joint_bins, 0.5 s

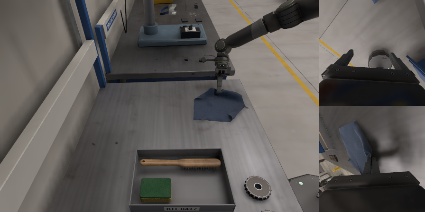R joints -17 59 39 129 -66 -25, 242 -674 923, 53 36 -77, -63 -43 -64, 2. L joints 44 9 54 10 -97 5, 641 234 995, 0 0 -100, 0 -100 0, 110. Torso joints 924. Camera 1010 -242 1547, -50 -57 -65, -72 69 -5

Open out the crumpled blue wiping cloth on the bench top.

128 128 128 128 128 129 47 128 128 128 128 128 128 255 128
